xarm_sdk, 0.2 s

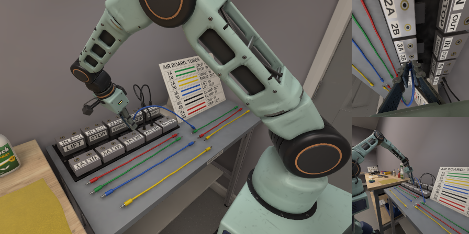R 562 21 101, 0 -45 -89, 100 2 0, 11. Base. Camera 42 395 518, 53 -67 -52, -77 -64 4
arm.set_servo_cartesian([561.8, 21.5, 100.7, -179.8, 26.6, 91.1])
arm.set_gripper_position(68)
base.move(0.0, 0.0, 0.0)

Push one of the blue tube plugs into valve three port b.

arm.set_servo_cartesian([569.3, 18.2, 96.7, -179.8, 26.6, 91.6])
arm.set_gripper_position(0)
base.move(-0.2, 0.0, 0.0)
